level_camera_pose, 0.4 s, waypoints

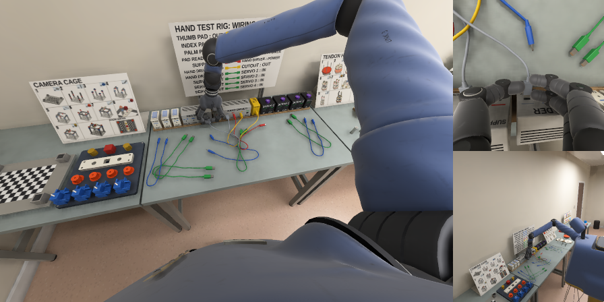R -98 571 650, -15 99 2, -97 -14 -22, 8, tips 0 -18 158, 15 10 160, -15 15 160. Base. Head -12 52. Camera 614, 0 79 61, 100 0 0
R475643413485599502403486478008t500500500i500500500m500500500 B500500500 E500500

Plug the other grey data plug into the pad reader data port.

R475643413480597511404483478000t500504498i500496498m500497498
